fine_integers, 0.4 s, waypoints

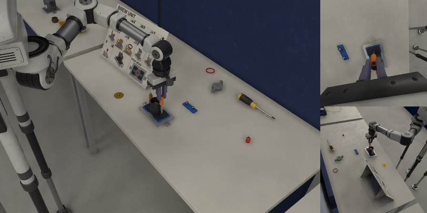R 692 -7 131, 0 0 -100, -96 -27 0, 15. Base. Camera 345 -983 988, 25 71 -66, 94 -33 0
69226,-709,13145,-25035,18969,-15,1538,0,0,0

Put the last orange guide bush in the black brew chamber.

69216,-674,9679,-25033,18965,-2,42,6,8,0
